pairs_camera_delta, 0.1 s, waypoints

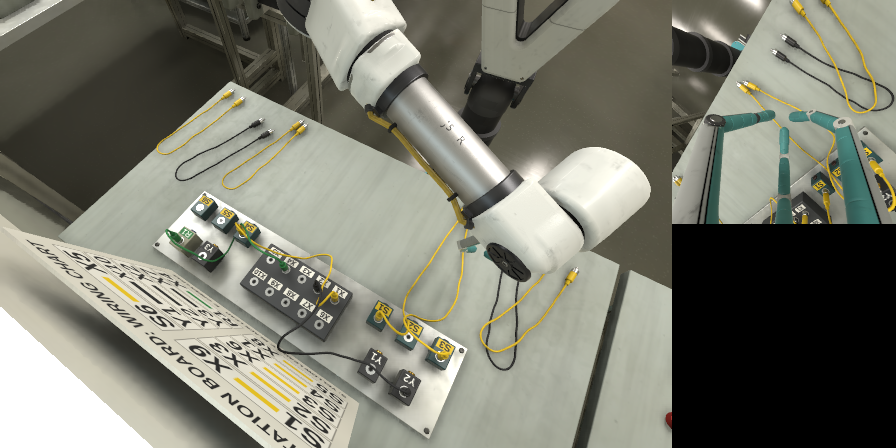R 269 42 603, 9 23 97, -38 91 -18, 22, tips 0 -22 199, 13 8 199, -13 8 200. Base. Camera 688, -2 -46 -89

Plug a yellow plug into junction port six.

position x=+18 y=-22 z=+47 rotation rx=+17.1 ry=+5.3 rz=-5.5 thumb thumb_x=+0 thumb_y=+1 thumb_z=+0 index index_x=-1 index_y=-1 index_z=+0 middle middle_x=+1 middle_y=+0 middle_z=+0 | base forward=+1 left=-1 turn_left=+0.0
